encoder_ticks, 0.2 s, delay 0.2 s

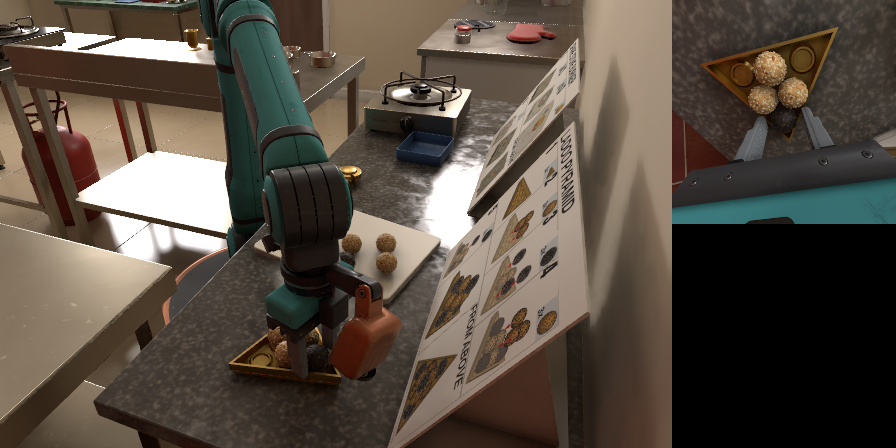R joints -2 3 105 0 71 -34, 676 26 33, 0 0 -100, -59 81 0, 49. Camera 1147 -57 528, -82 20 -53, 25 97 -2
2021,2086,3246,2048,2860,1662,49

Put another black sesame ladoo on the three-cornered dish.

2021,2084,3240,2048,2868,1662,44
